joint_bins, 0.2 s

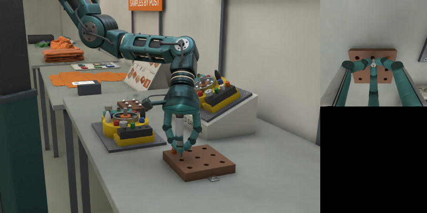R joints 85 30 58 -39 -78 -100, 55 -483 62, 0 0 -100, 94 35 0, 9, tips 0 -13 152, 11 6 152, -11 6 152. Torso joints 845. Base. Camera -704 -847 400, 84 47 -27, 49 -87 0

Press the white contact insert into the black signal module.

119 104 186 129 96 114 0 128 129 128 126 127 127 130 127 128 128 128 128 128
